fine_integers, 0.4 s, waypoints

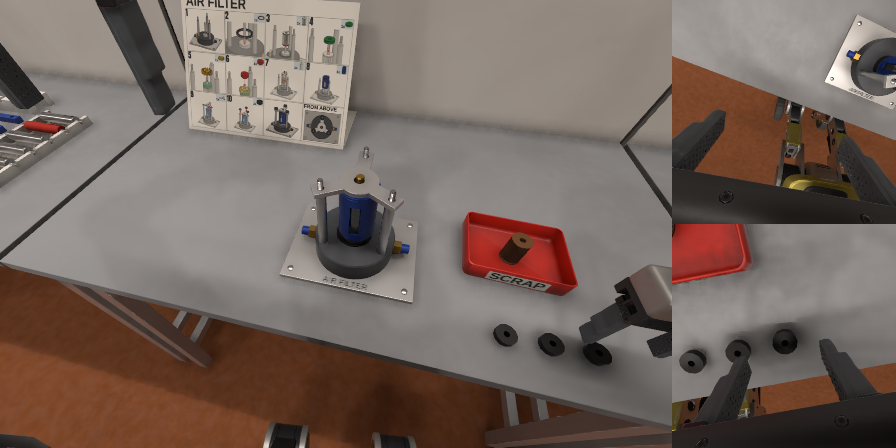R 264 -341 63, 0 0 -100, -13 -99 0, 68. L 331 229 314, 0 0 -100, 0 -100 0, 110. Base. Head 5 50. Camera 117 7 424, 64 6 -77, 9 -100 0
26376,-34078,6251,-31318,2099,56,6805,33130,22940,31372,31403,-4,-8,11000,0,0,0,861,8733

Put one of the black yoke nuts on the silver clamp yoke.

26264,-34126,4219,-31332,2122,30,6805,33138,22946,31389,31407,-4,-9,11000,-1,-3,-3,861,8712
